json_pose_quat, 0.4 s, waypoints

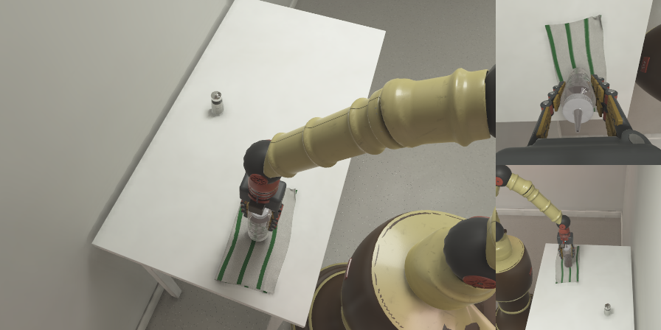R 467 6 1015, 1 0 -100, -100 0 -1, 56. Camera 376 341 1900, 17 -46 -87, -94 -35 0
{"arm": {"position": [0.467, 0.006, 1.015], "rotation": [0.002, -0.706, 0.708, -0.004], "gripper": 0.056}}

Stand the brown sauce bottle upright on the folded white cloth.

{"arm": {"position": [0.467, 0.007, 1.014], "rotation": [0.001, -0.706, 0.708, -0.004], "gripper": 0.080}}
